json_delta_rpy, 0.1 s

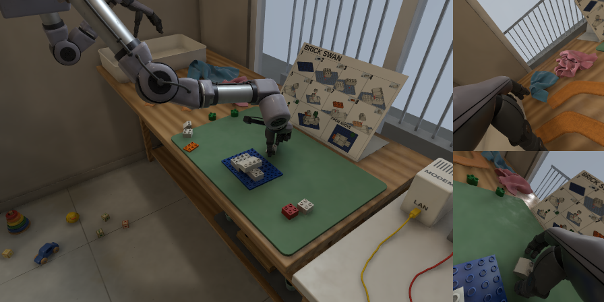R 512 -448 27, 0 0 -100, 82 57 0, 55, tips 15 12 125, 24 82 126, 5 82 125, -11 40 66, -27 38 59. L 414 279 262, 0 0 -100, -100 0 0, 96, tips 15 12 123, 26 -105 124, 5 -106 125, -16 -106 122, -40 -102 103. Base. Camera -88 -1041 631, 46 66 -60, 82 -57 -1

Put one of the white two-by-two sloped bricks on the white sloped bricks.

{"right": {"grip": 0.53, "thumb": {"thumb_x": 0.0, "thumb_y": 2.9, "thumb_z": 0.0}, "index": {"index_x": 0.1, "index_y": -2.9, "index_z": 0.4}, "middle": {"middle_x": 0.0, "middle_y": -4.2, "middle_z": 0.4}}}
